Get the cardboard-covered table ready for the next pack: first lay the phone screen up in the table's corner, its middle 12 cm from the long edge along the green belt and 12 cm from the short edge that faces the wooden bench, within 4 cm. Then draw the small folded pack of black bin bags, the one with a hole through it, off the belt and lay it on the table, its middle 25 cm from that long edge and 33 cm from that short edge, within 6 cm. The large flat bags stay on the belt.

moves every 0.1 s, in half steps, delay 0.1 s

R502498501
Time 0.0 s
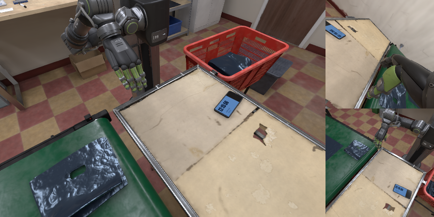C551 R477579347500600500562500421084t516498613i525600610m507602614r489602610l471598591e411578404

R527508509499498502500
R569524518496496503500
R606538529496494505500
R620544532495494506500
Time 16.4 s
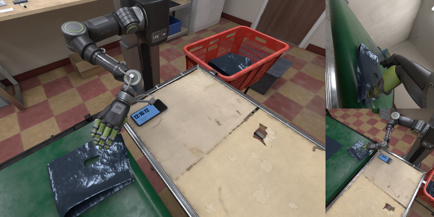C551 R458617313463585462481453414084t516498613i525598610m507602615r489602610l470598591e416570399

R525494508489516481500
hold
R502498501
hold
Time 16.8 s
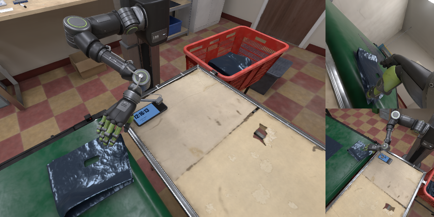C551 R462616314469586459467450420084t516498613i525598610m507602615r489602610l470598591e421564395

R502498501
R503510499
R503532495
R500552491
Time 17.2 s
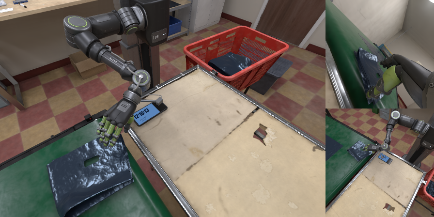C551 R462617314469586460468450420084t516498613i525598610m507602615r489602610l470598591e422564395

R497558492
R492546489
R487528485
R485502480
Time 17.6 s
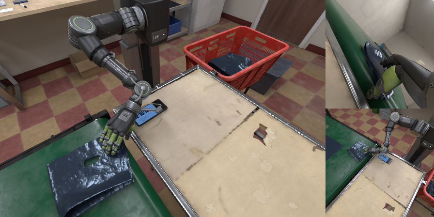C551 R461628311468586460468450420084t516498613i525598610m507602615r489602610l470598591e426563392

R484482477
R487470476
R490466480
R494472486
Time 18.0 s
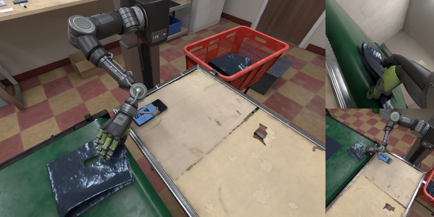C551 R458625307469586460468450419084t516498613i525598610m507602615r489602610l470598591e426563392

R496484494
hold
hold
hold
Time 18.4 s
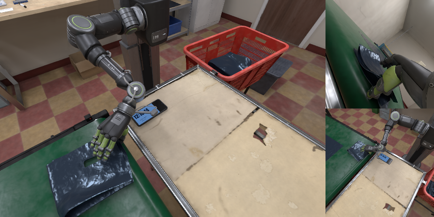C551 R457622305469586460468450419084t516498613i525598610m507602615r489602610l470598591e426563393

hold
hold
R499496502
hold
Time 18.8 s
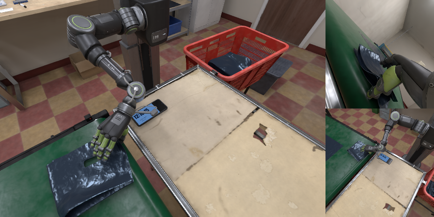C551 R457622305468586460468450419084t516498613i525598610m507602615r489602610l470598591e426563393

hold
hold
hold
Rt500506500i500494502m500494500r500495501l501496502
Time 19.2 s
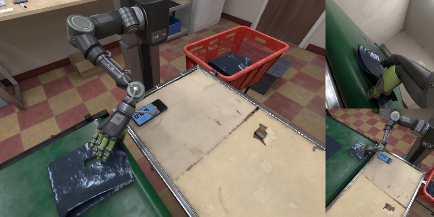C551 R457622305469586460468450419084t516498613i525598610m507602615r489602610l470598591e425563393

Rt500512500i500489503m500489500r500489501l501492504
Rt500512500i500488503m500489500r500489501
Rt500511500i500488502m500490500r500488500l501494503
Rt500511500i500489501m500489500r500488500l501493503
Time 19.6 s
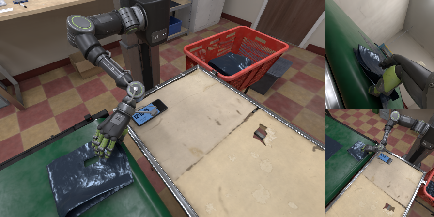C551 R457622305469586460468450419065t516509613i525587613m507592615r489591611l471591594e425563393

Rt500511500i500488501m500489500r500488500l500492503
Rt500510500i500489500m500489500r500488500l500491503
Rt500509500i500490500m500488500r500488500l500490503
Rt500510500i500495500m500487500r500490500l501489502
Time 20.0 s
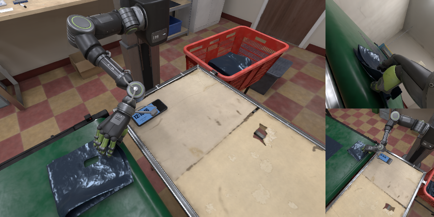C551 R457622305469586460468450419040t516520613i525572614m507579615r489577611l472582598e425563393

Rt500510500i500497500m500494500r500495500l501489501
Rt500505500i500499500r500496500l500496501
Rt501510497i500492499m500496499r500493500l500494500
Rt500502500i500499500m500497500r500499500l500502500
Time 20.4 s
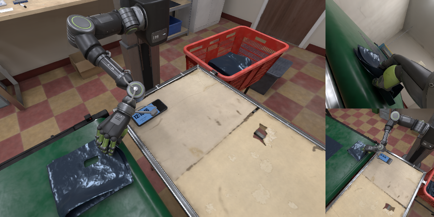C551 R457622305469586460468450419025t516529614i525568614m507571615r489569611l472571599e425563393

Rt500508498i500497500m500496499r500497500l500496500
Rt501516495i499494499m500495499r500497500l500494500
Ri499492498r500495500
Rt501510497i500494499l500495500
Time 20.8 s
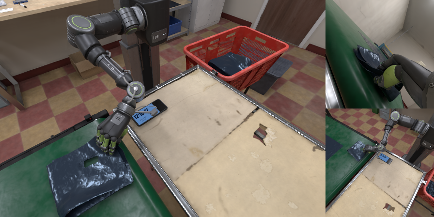C551 R457622305469586460468450419010t517538611i524564613m507565614r489564612l472566599e425563393

Rt501504499i500497499r500496500l500497500
Rt501501500i500498500m500499500
Rt500500501r500497499l500498500
Rr500497499l500498500
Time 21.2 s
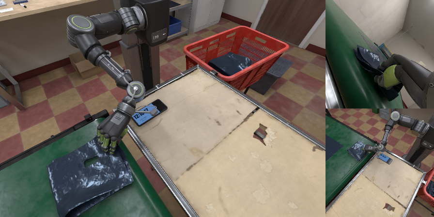C551 R457622305469586460468450420010t517538612i525563613m507564614r489562612l472563599e425563393

Rt500500501i500499500
Rr500498500
R500500500l500499500
Rt500501500r500498500l500499500
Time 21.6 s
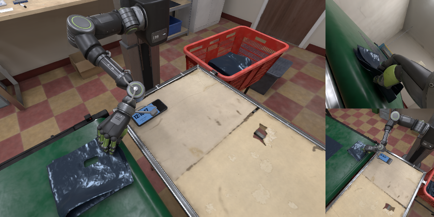C551 R457622305469586460468450419012t516536613i525563613m507564614r489560611l472561599e425563393

Rl500499500
R501498503
hold
Rt500503499i500498500m500499500l500499500
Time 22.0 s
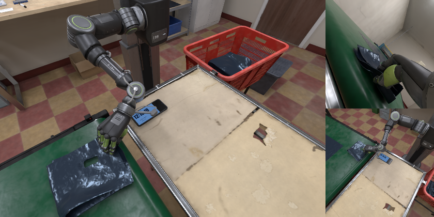C551 R457622305469586460468450419012t516535614i525563613m507564614r489558611l472560599e425563393

Rt501514495i500493498m500496499
Rt503527487i499486496m499493498
Rt506537477i498480492m499490496
Rt506535478i497481493
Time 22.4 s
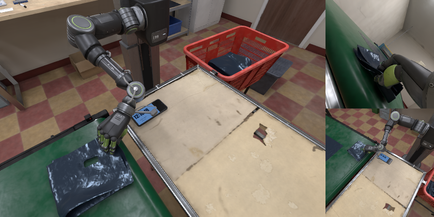C551 R457622305468586460468450420007t516538612i525562613m507562613r489559612l472559599e425563393

R501496503i498481492m500490496r500497500
R501494503
R504486502
R510480503t506533480i496482493m498489496r500492497l500499500
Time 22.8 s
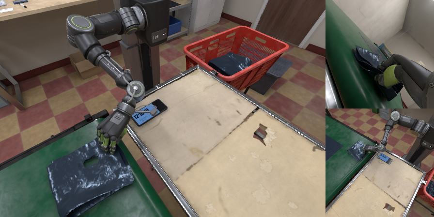C551 R457621305468586459468450420004t516541611i528559612m508562614r489561613l472559599e425563393

R520468505t506536479i494482493m498487496r500489496l500497499
R529458505m498487495l500496499
R542450505i495481492r500491497
R556448505t508538478i496479491m500487495l500498500
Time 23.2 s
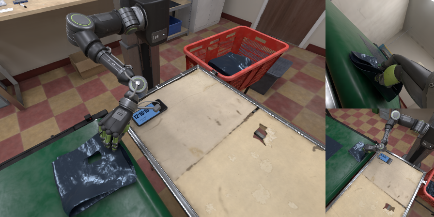C551 R461615306469586460468450419004t515541612i525560612m506560614r489558612l472556598e426561393

R569448504l500498500
R573454506
R556470507t508539477m498486494
hold
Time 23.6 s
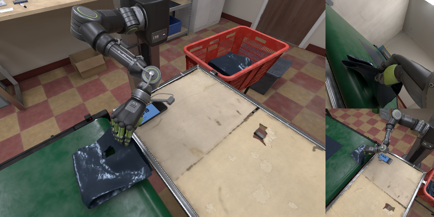C551 R474607306468586460468450419003t515541612i526559612m508560615r489558612l472555599e434555390

R505496503l500498500
Rt508540477
hold
Rm499485494
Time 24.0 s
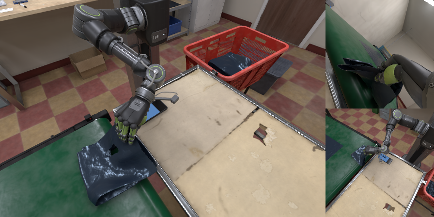C551 R475606306468586460468450419003t515541613i526559612m506560615r489558612l472554598e436554390

Rt508540476i495478490
R501496503
R501494503
hold
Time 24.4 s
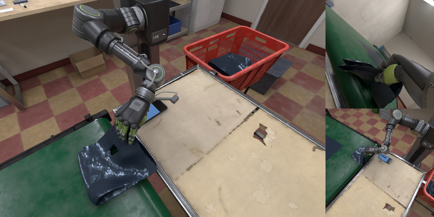C551 R475606306469586460468450419003t514541613i526559612m502560615r489558612l471554598e436554390

hold
hold
hold
hold
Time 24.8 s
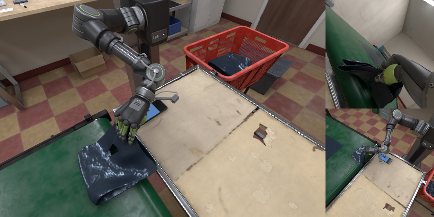C551 R475605306469586460468450419003t514540613i526559612m502560615r489558612l471554598e436554390

R539498521501490498500
R578498540501480498500
R605496553502472496500e524490496
R609496555504470497500e527490495
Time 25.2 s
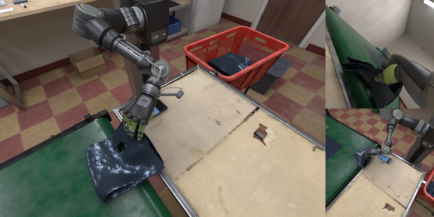C551 R484606311473586458474451417003t514540613i526559612m502560615r489558612l471554598e438553390

R603502554504472497500e529492494
R601506558504472497500
R598514563504472497500
R597518567504472497500
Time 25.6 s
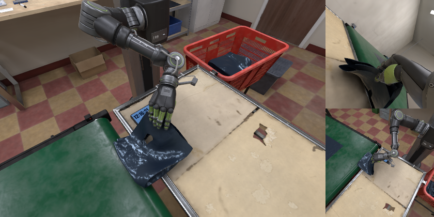C551 R504607321482588456489453412003t514540613i526559612m502560615r489558612l471554598e444551389

R590526570504472497500
R588532571504472495500e537504493
R583536571504472495500
R581538571504470495500
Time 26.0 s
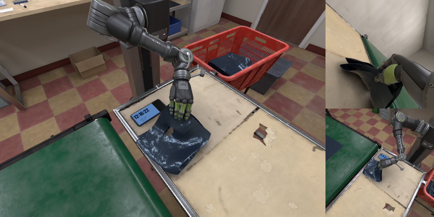C551 R522612334492589455504456410003t514540613i526559612m502560615r489557612l472554598e452549388

R573538564504476497500
R567538559503482499500
R556540549501490498500
R547540541501492498500
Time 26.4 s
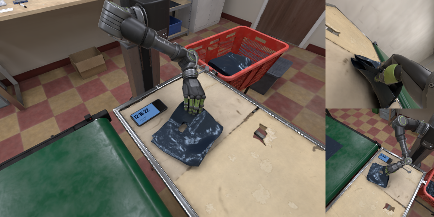C551 R536620346499590457517457411003t515540613i526559612m502559615r489557612l472554598e461551387

R543540536501492498500e543524499
R540536533503492499500e538524499
R527526522
hold
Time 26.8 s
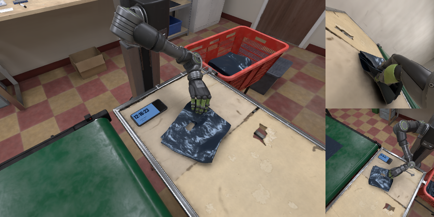C551 R543626351502590457520457412004t515540613i526560612m502559615r489557612l472553598e470554387

R503506504500498500500
hold
hold
hold
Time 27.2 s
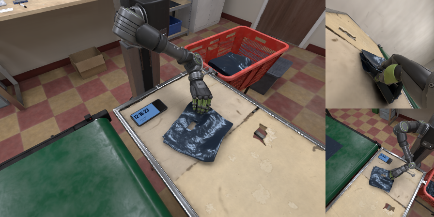C551 R545628353503590457520457412004t515540613i526559612m502559615r489557612l472553598e472555387

R497500501
R496498503t505530486i498488496m503494497r500502500l499507501
R497494505t502502499i499511502m503511501r500516502l498522501
R498492508t501474501i500529501m502529500r500533500l499534497
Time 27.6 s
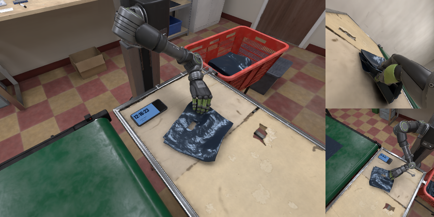C551 R545627353503590457521457412004t515540613i526560612m503560616r489559612l471556599e472555387

R497486510t501466500i500528500m502530498l499527497
R495482515t501465499i499526498m502523498r500519498l501515497
R494480526t500482498i499511498r500509498l502508497
R492476536t500495499i499504499
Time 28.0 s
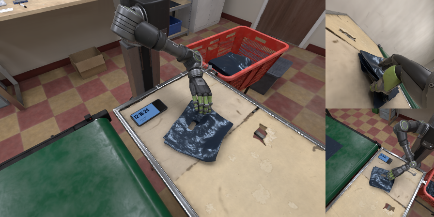C551 R544625355503590457521458412065t517510614i525590612m506590615r489589612l470587596e471554387

R491464547m500501500
R488448552r500501500l500502499
R489428555
R489414550e474466512
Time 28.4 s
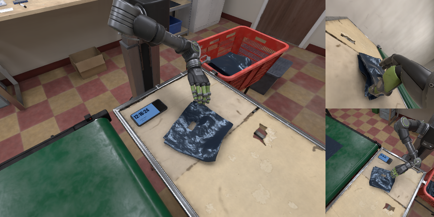C551 R542618364503590457521458412068t516508613i525591612m506592614r489592611l472590595e469550388

R491404547e471464515
R492404540e470466516
R494412530e474468516
R497428521
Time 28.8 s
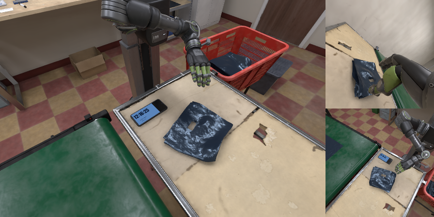C551 R540600372503590457521457412068t516508613i525591612m506592614r489592611l472589595e463543391

R497458510
R500482504
hold
hold
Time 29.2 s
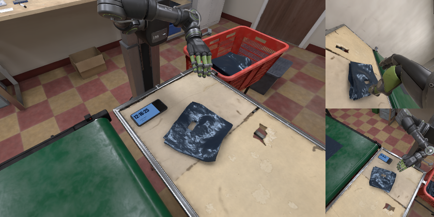C551 R540593373503590457521458412068t516508613i525591612m506592614r489592611l472589595e461539393

hold
hold
hold
R502500501
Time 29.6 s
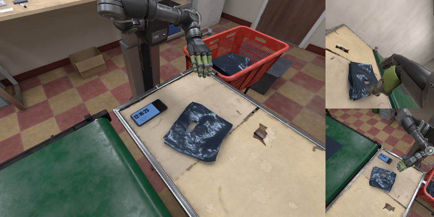C551 R540593373503590457521458412068t516508613i525591612m506592614r489592611l472589595e461539393

hold
hold
hold
hold
